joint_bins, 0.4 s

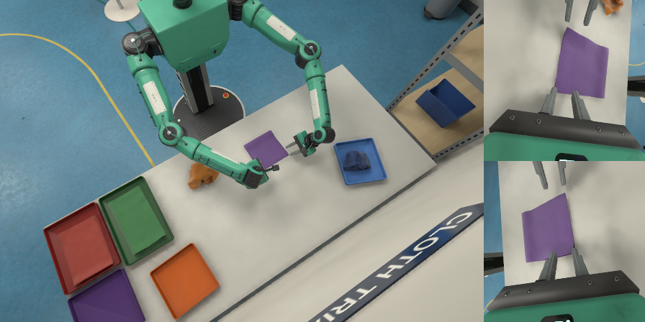R joints 75 10 -80 44 108 -85 -54, 712 -20 834, -31 47 -83, 93 -1 -36, 30. L joints 81 23 -97 48 125 -83 -66, 714 150 830, -32 -47 -83, -94 1 35, 30. Torso joints 595. Base. Camera 1021 -304 2015, -31 18 -94, 53 85 -1

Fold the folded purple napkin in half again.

134 140 128 159 117 138 142 86 137 149 131 170 117 146 143 77 128 128 128 128
